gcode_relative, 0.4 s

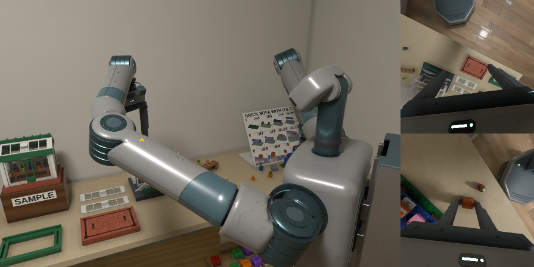R 257 -625 820, 0 0 -100, -15 99 -1, 51. L 668 82 1164, 0 0 -100, 0 100 0, 128. Base. Camera -84 763 1561, 53 -77 -35, -83 -55 -2

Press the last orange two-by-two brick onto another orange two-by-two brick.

T1 G91 G1 X0.0 Y-0.1 Z-0.3 A0.0 B0.0 C0.0 S0.0
